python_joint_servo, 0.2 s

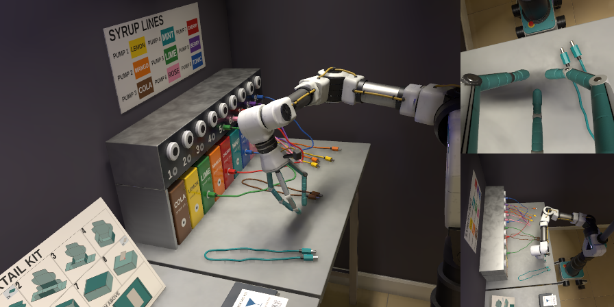R joints 99 17 -88 100 116 -100 37, 448 26 998, -35 -9 -93, 61 73 -30, 29, tips 0 -21 199, 18 10 199, -18 11 200. Torso joints 343. Base. Camera 128 1101 1681, 40 -82 -41, -91 -39 -10
arm.servo_j([1.724, 0.303, -1.540, 1.748, 2.028, -1.748, 0.643])
arm.gripper.move(0.029)
arm.move_thumb(0.000, -0.021, 0.199)
arm.move_index(0.018, 0.010, 0.199)
arm.move_middle(-0.018, 0.011, 0.200)
torso.move(0.343)
base.move(0.000, 0.000, 0.000)

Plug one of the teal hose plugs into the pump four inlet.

arm.servo_j([1.725, 0.200, -1.606, 1.671, 2.044, -1.668, 0.982])
arm.gripper.move(0.030)
arm.move_thumb(0.000, -0.020, 0.199)
arm.move_index(0.018, 0.011, 0.199)
